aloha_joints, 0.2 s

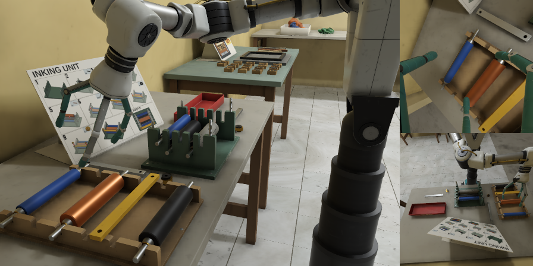R joints 77 -7 -76 72 -138 93 74, 610 218 158, 49 -3 -87, -87 3 -50, 131, tips 0 -72 199, 62 36 200, -62 36 199. Torso joints 371. Camera 179 836 457, 24 -90 -37, -97 -26 0
[1.349, -0.118, -1.329, 1.250, -2.408, 1.622, 1.288, 0.75, 0.000, -0.072, 0.199, 0.062, 0.036, 0.200, -0.062, 0.036, 0.199, 0.371]

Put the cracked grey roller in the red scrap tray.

[1.355, -0.010, -1.305, 1.470, -2.336, 1.735, 1.363, 0.75, 0.000, -0.072, 0.199, 0.062, 0.036, 0.200, -0.062, 0.036, 0.199, 0.371]
